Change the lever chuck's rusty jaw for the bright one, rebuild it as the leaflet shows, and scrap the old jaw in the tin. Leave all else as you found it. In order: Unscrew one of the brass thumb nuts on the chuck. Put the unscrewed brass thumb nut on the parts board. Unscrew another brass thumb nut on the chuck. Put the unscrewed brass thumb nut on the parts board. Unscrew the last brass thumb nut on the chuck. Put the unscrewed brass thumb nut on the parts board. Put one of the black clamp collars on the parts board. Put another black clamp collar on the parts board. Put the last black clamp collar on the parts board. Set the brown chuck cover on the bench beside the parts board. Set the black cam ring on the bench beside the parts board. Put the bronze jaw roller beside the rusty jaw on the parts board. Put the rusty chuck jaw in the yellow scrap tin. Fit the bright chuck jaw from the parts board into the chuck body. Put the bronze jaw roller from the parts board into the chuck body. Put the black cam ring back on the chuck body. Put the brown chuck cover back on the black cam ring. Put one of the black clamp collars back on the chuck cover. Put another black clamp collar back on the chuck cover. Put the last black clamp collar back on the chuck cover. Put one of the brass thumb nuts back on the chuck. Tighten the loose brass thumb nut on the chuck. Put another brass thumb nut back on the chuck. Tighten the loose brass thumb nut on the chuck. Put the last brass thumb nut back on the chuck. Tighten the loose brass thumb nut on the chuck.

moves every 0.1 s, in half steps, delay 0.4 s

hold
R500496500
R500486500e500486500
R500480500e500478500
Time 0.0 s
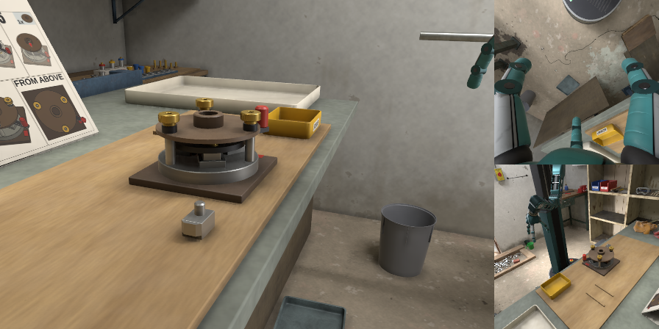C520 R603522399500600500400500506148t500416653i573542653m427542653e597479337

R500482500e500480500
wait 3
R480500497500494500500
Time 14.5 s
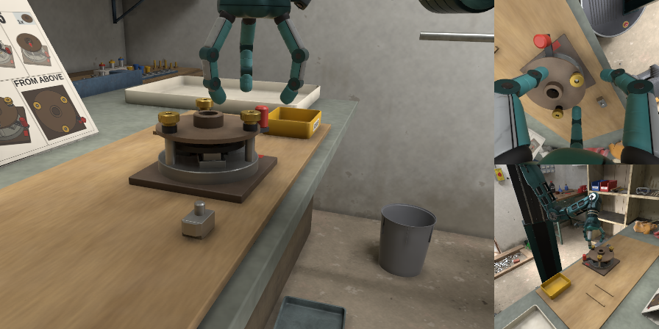C520 R502524390500600500509500400084t500444653i541524653m459524653e565486385

Rt500513500i495497500m505497500
Rt500513499i497498499m503498499
Rt500504499i494496498m506497498
Rt500514495i480488491m520488491
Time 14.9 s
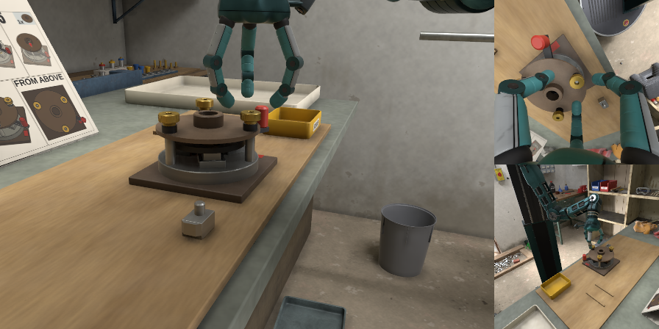C520 R502525390500600500509500400053t500458653i527516653m473516653e565486385

R500502500500502500500t500504500i500500501m499500500
R500508500500510500500t500510498i492496497m508496497
R500514500500516500500t500497502i510506504m490506504
R500518500500514500500
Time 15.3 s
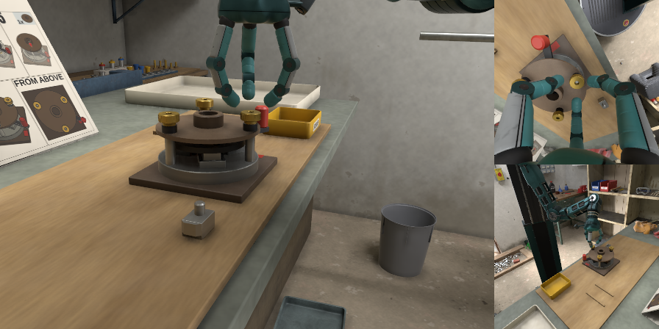C520 R502525390500600500509500400030t500470651i518510650m482510650e565486386

R500522500t500496502
R500520500
R502516501
hold
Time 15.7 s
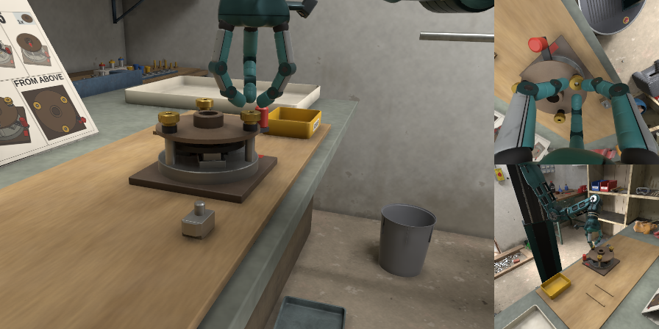C520 R502527390500600500501500400027t500475651i518510651m482510651e565485385

hold
hold
Rt500505500i496497500m504498500
hold
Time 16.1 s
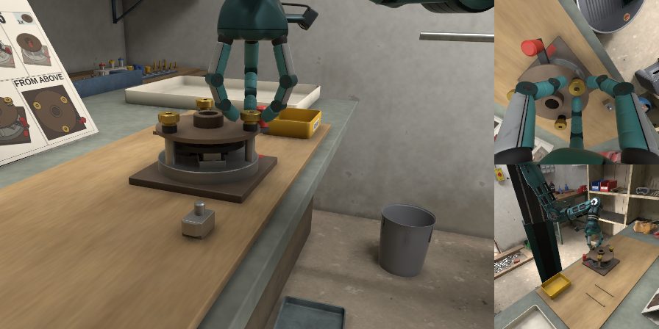C520 R502530391500600500500500400037t500473652i523513652m477513652e565486386

Rt500505500i495497500m504498500
Rt500505500i495497500m504498500
Rt500505500i495497500m504498500
Rt500505500i499500500m504498500
Rt500503498i495497497m504498498
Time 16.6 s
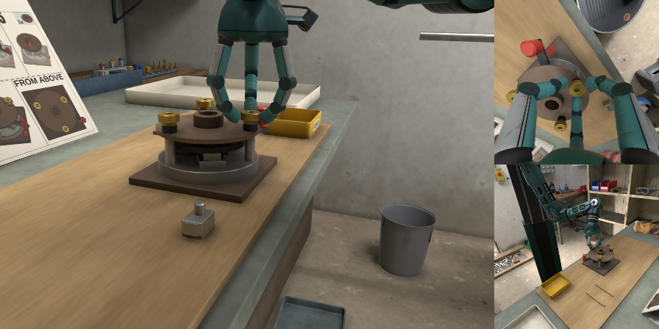C520 R502530391500600500500500400029t500477652i520511653m480512652e565486386

Rt500507496i489493494m510494495
Rt500509495i486492493m512493493
Ri487493494
hold
Rm511494495
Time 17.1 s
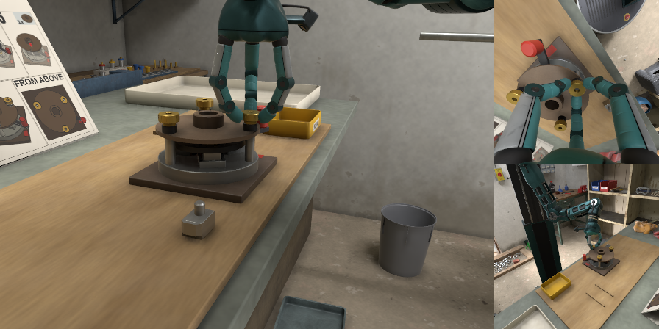C520 R502530391500600500500500400024t500481653i518510653m482510653e565486386

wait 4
R498498499
hold
hold
R498498499499476502500t500509496i486492493m513493494
R498500499499452502500
R501500498500430500500t500511495i484491491m514492492
R501500498500420500500t500512495i482490491m516492492
R501500498500414500500t500510496i485492492m513493493
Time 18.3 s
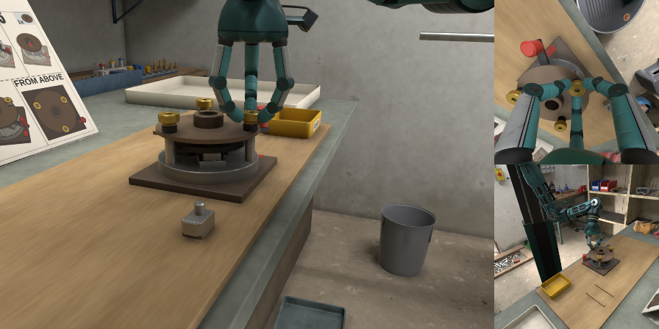C520 R502530391500600500510500401022t500481652i517510653m483510652e566486386

R501500498500414500500t500511495i484491491m515492492
R501500498499414502500t500512495i483490491m516492492
R501502498499414502500m516492492
R503502500499416502500m516492492
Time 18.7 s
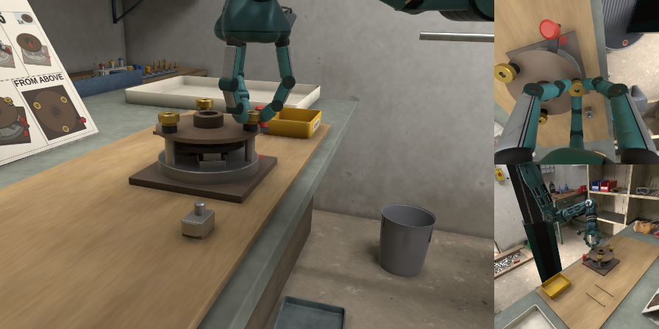C520 R502530391500600500556500417022t500482652i517510652m483510652e574488388

R503502500500422500500
R503502500500448500500
hold
Rt500510495i484491492m514493493
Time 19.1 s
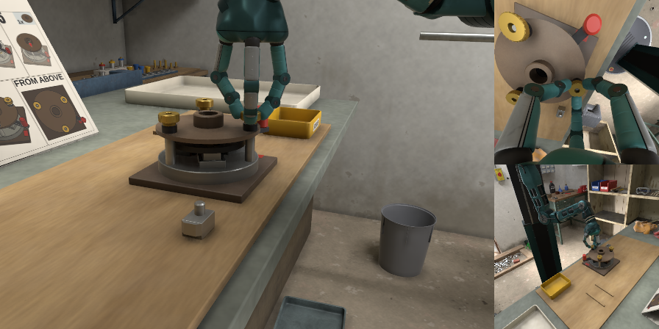C520 R502530391500600500593500463021t500482652i517510652m483510652e582490390

R503502500500500500500t500511495i483490491m516492492
Rt500509496i487493493m512494494
R503502500500502500500t500503499i495497498m504498498
R501502498498510499500t500499500i501500500m499500500
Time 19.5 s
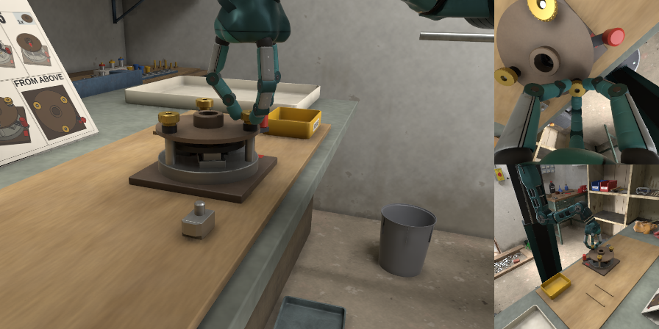C520 R502530390499600500599501486021t500482652i517510652m483510652e583490391

R501502498498536499500t500499500i501501500
R501502498500562500500t500498500i501501500m499501500
R501500498501586498500t500498500i501501500m498501500
R500500500501600498500t500495499i504502499m495503500
R499498502500606500500t500496499i504502500m496502500
R497498500500606500500
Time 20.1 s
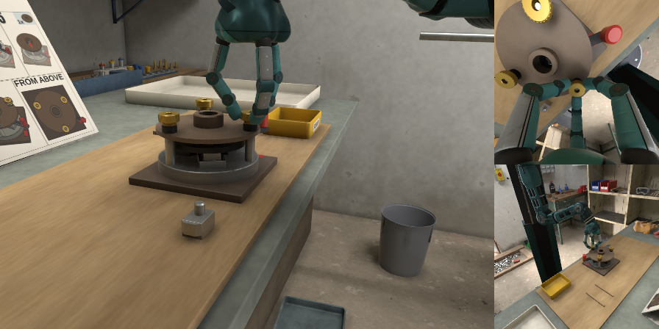C520 R502531390500600499595500470025t500479653i519511653m482510652e582490390

R498496499500606500500
R499496502501600498500
R509498514501566498500
R519500524501520498500
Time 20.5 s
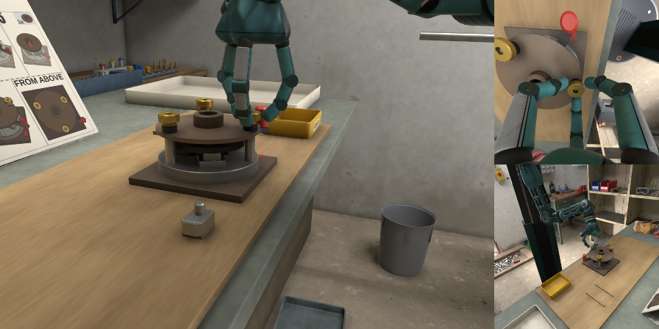C520 R502531390500600499554500416034t500474652i522513652m478513652e574488387

R514500521500466500500
R503500510500426500500
R498500503501406498500m506497499
R499500502501400498500m507496499
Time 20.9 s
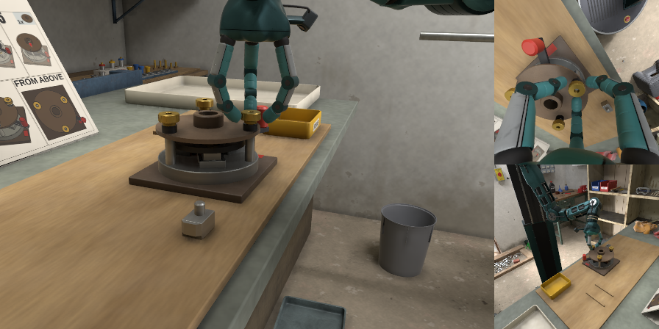C520 R503530392500600500500500400036t500474652i522513653m477514652e568487387

R500502503500400500500m508495498
R502502504500400500500m509495498
R502502507500400500500m510494497
R498500506500406503500m511494497
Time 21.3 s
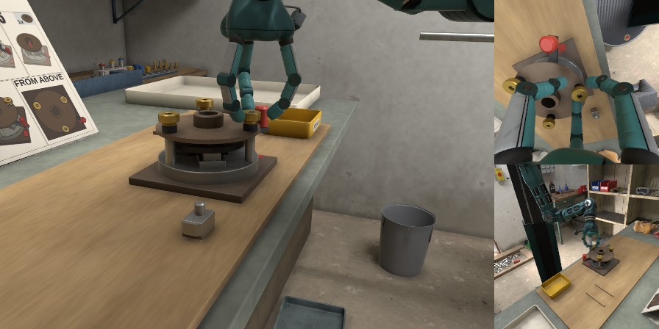C520 R503530394500600500547500412040t500474652i522513653m472516654e576489389

R496498489500442503500m511494497
R496498472500490503500m511494496
R495500476500550500500m509495496
R494500491500596500500
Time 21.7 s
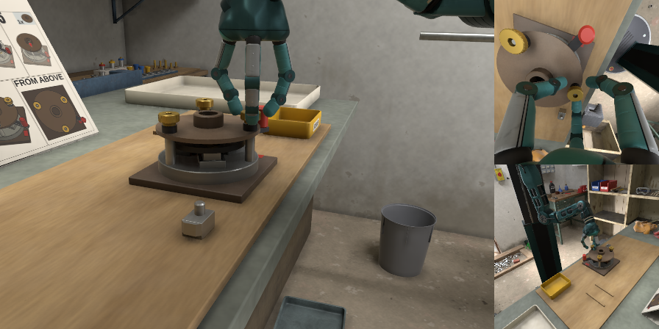C520 R503530394501600500595499469038t500474652i523513653m474515654e583490391

R494500501500620500500m499501500
R496500502502626501500m497501501
R497500500502626501500m497502502
R500500503500618500500m497502502
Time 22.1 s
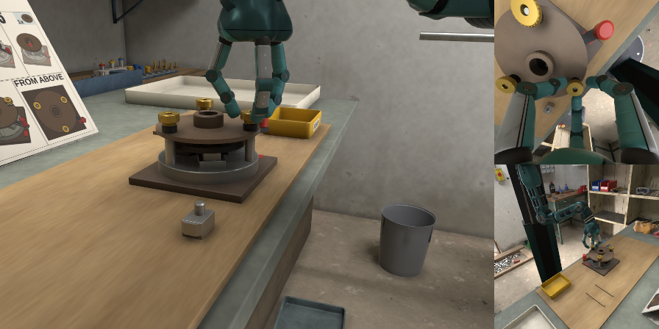C520 R503530390501600500589499455031t500474652i523513653m483510650e580490389

R510500513500576500500m497502501
R519500524501524498500
R514500521500466497500m498501500
R504500511500426497500
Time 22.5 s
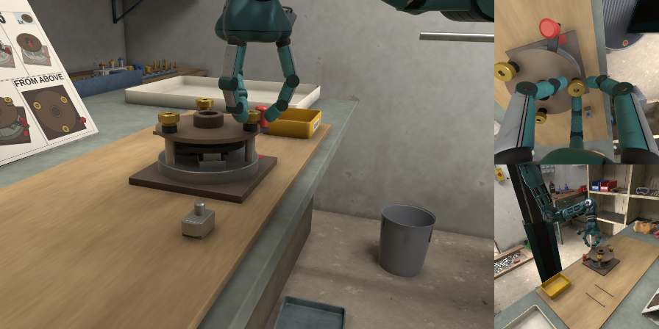C520 R502530390499600500513500401034t500474652i523513653m480512652e568487386

R499502504501406498500m505497499
R499502502500402500500m506496498
R502502501500400500500m508496498
R502500504500400500500m509495498
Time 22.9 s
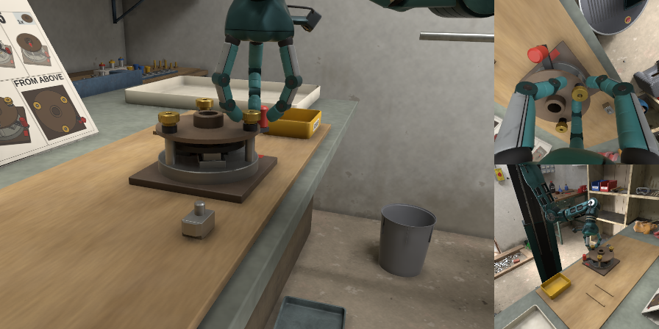C520 R504530394500600500516500401039t500474652i523513653m473516654e571488388

R500500507502398501500m510494497
R497500508500406503500m510494497
R496500492500444503500m511494497
R497502475500492503500m511493496
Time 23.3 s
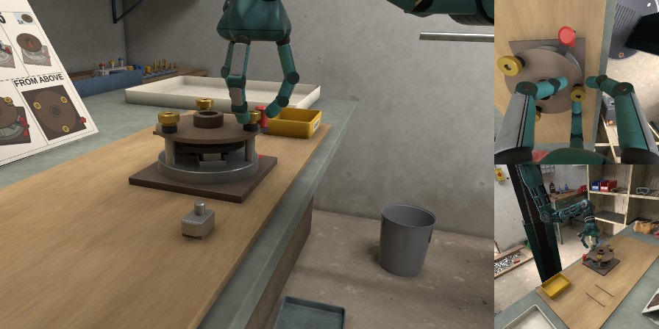C520 R503530394500600500575499433040t500474652i523513653m472516654e580490390

R497502478500550500500m510494496
R497500490498596499500
R496498499500620500500
R496498499502626501500m501499500
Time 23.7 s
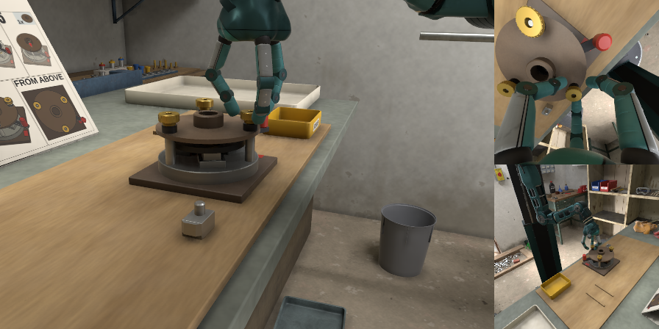C520 R502530392500600500597500477036t500474652i523513653m477513653e583490391

R496498499500626500500m501500500
R499498502500618500500m499500500
R510500513501576498500m498501501
R520500523501526498500m497501501
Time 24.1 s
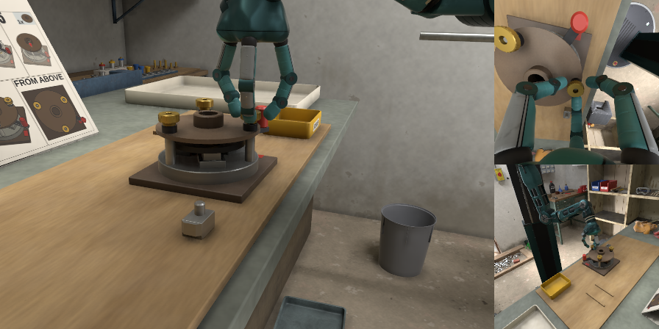C520 R502530390500600499562500422032t500474652i523513653m482510651e575489388

R516500519500468497500m498501501
R504500511500426497500m502499499
R499502504501404498500
R500502503500400500500m506496498
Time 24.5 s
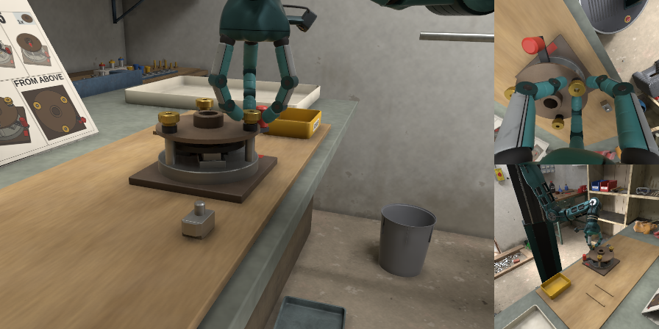C520 R503530392499600500500500400035t500474652i523513653m479512652e568487387

R500502503500400500500m507496498
R501500506500400500500m508495498
R501500508502400501500m509495497
R497500508500412503500m510494497
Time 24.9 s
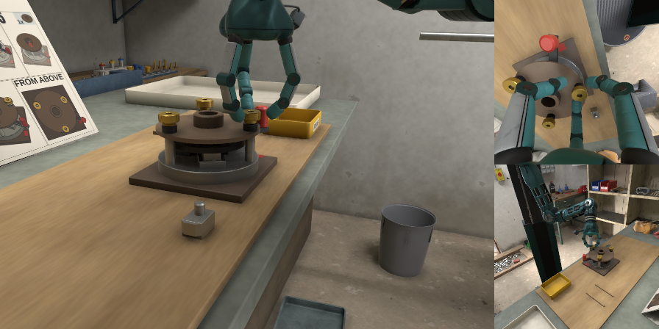C520 R503530394500600500547500412039t500474652i523513653m473516653e576489389

R496500492500480503500m511494497
R498500473500556500500m511493497
R497500475500602500500m510494497
R491498488502616501500m506496497
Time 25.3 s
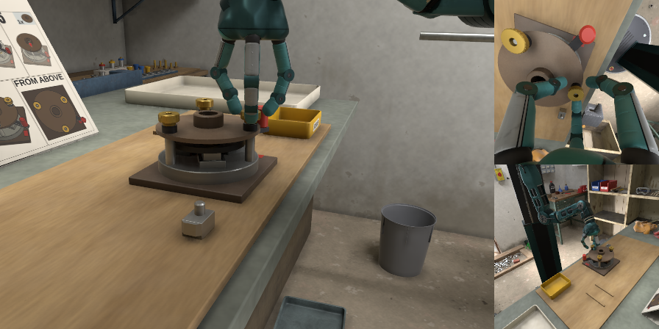C520 R503530394501600500592499462039t500474652i523513653m473516653e582490391

R494498498502620501500
R497498500500618500500m500500499
R499498502500592500500m499501500
R500500503501556498500m498501501
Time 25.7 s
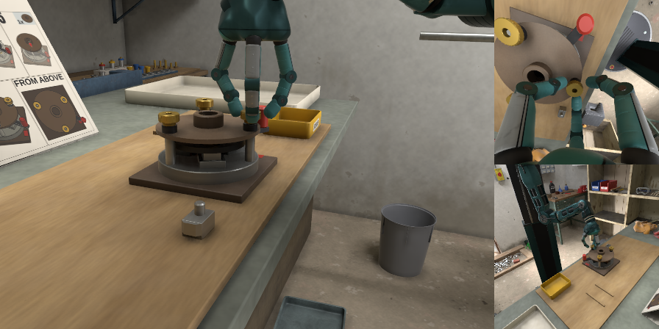C520 R503530390500600499571499429032t500474652i523513653m483510651e576489388

R500500500501526498500m496502502
Rt500500501m496503502
hold
Rm497501501
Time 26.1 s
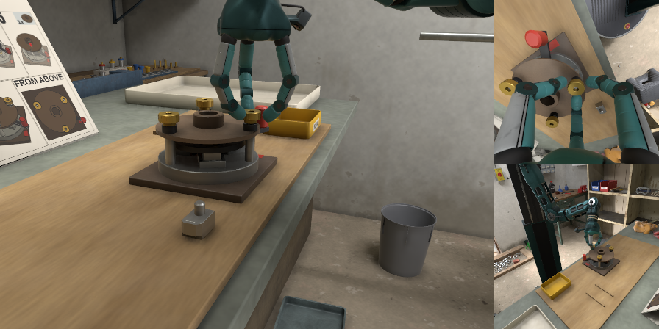C520 R502530390499600500503500400032t500474652i523513653m482510650e566486386

R502500501
R510502513
R519504524500498500500
R516502522500468500500
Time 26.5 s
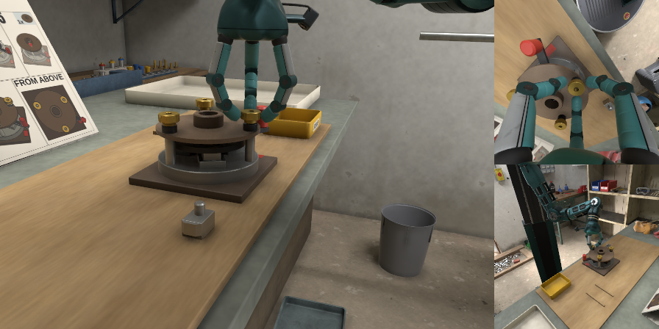C520 R502530390500600500499500400035t500473653i523513653m478512652e565486385

R503500512500432500500
R499500504500408500500m505497499
R499500502500402500500m507496498
R500500503500402500500m508495498
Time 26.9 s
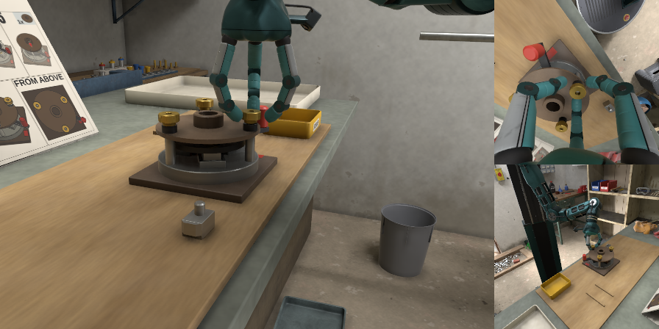C520 R504530393500600500502500400039t500474653i523513653m474515654e569487387

R501500506500402500500m509495497
R500500507502400501500m510494497
R497500510500402503500m510494496
R496500495500436503500m511494496
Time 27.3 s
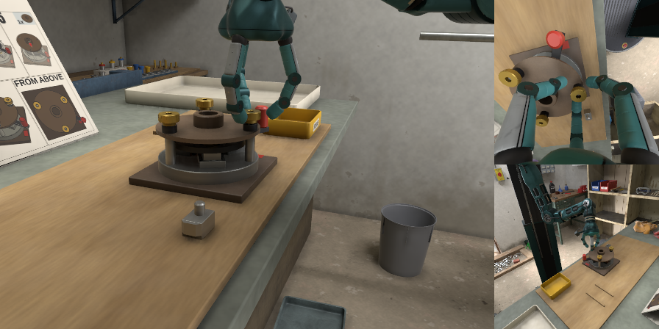C520 R503530394500600499560499420040t500474653i523513653m472516654e578489389

R498500476500482503500m512493496
R498500476500540500500m511494496
R498500489500588500500m507496497
R496500499500618500500m503498498
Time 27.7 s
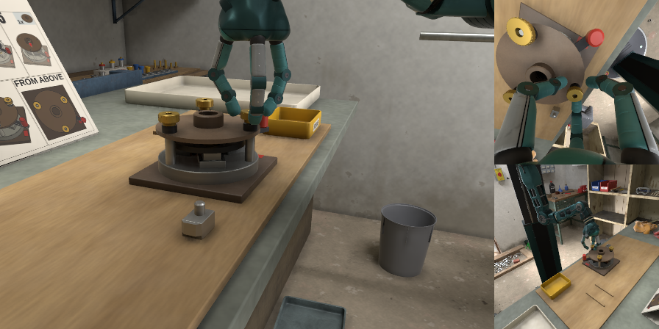C520 R502530394500600499597499474039t500474653i523513653m473516654e583490391

R496498502500626500500m501499499
R497498500500626500500m500500499
R499498502501622498500m499500500
R508498513501586498500m499501501
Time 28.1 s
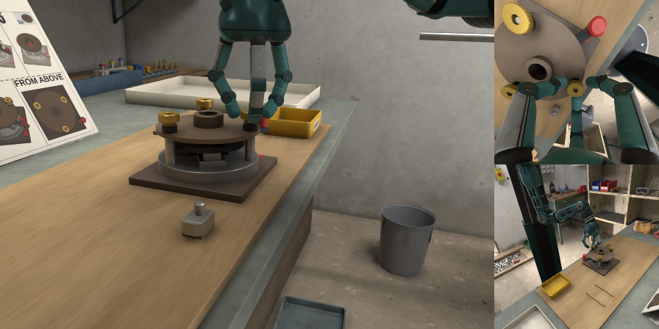C520 R503530390500600499574500433032t500474653i523513653m483510650e578489389

R518498526m498501502
R517500523500478497500m499501501
R506502512500434497500
R500502503501408498500
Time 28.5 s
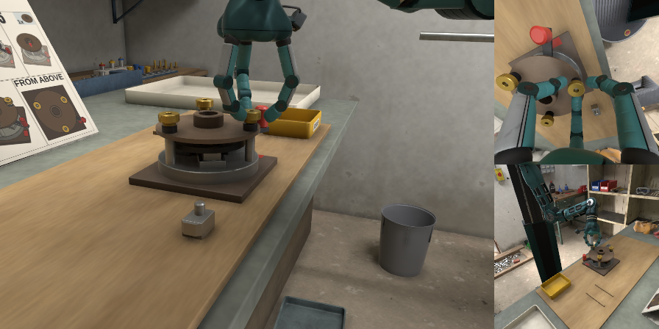C520 R502530391499600500504500400034t500473653i523513653m480511651e567486386

R502502501501400498500m507496498
R504502501500398500500
R504502505500400500500m509495498
R502502507500400500500m510494497
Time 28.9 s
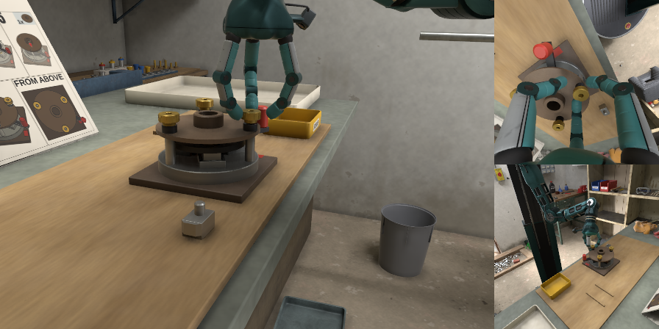C520 R503530394500600500536500407039t500473653i523513653m473516653e573488388

R498502509502402501500m511494497
R496502495500434503500m512493497
R497500475500478503500m512493496
R498500473500538500500
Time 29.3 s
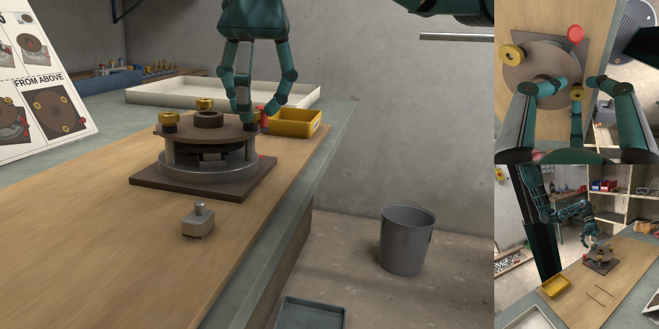C520 R502529394500600499583499444040t500473653i523513653m472516654e581490391

R497500488500590500500m507496497
R496500499500618500500m503498499
R496500502502626501500m501499500
R496500499502626501500m500500499
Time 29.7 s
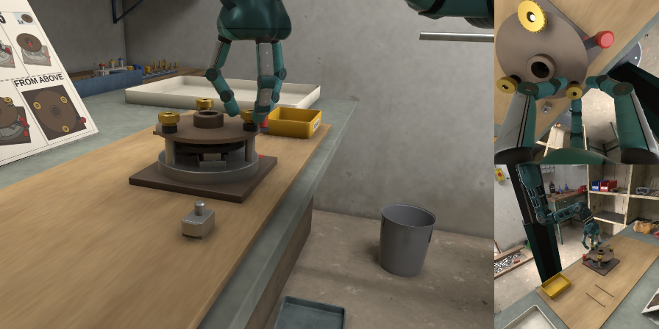C520 R503530391501600500595499467032t500473653i523513653m482510651e582490390

R497498500501622498500m499500500
R508498513501586498500m498501500
R518500526m497502501
R516502522500478497500
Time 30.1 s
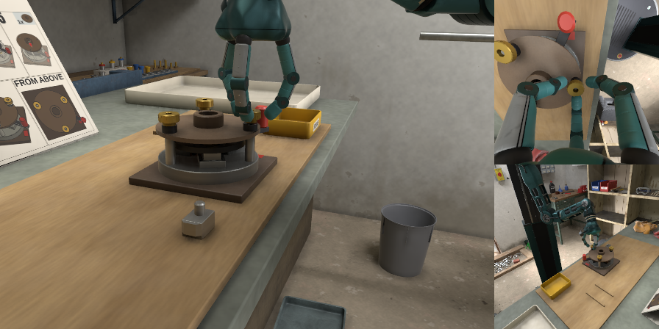C520 R502530390499600500547500412032t500473653i523513653m482510651e572488387

R506500512498432499500m501499500
R502500504498406499500
R502502501501400498500m506497499
R502504501501400498500m507496498
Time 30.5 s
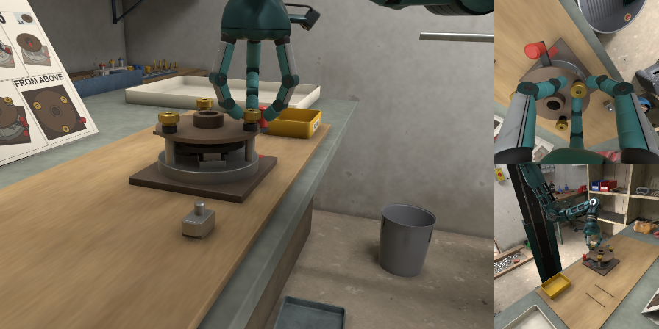C520 R504530393499600500506500400038t500473653i523513653m475515653e569487387

R502504504500400500500m509495498
R500502507500398500500m509495497
R497500510500402503500m510494497
R498500496500434503500m511494497
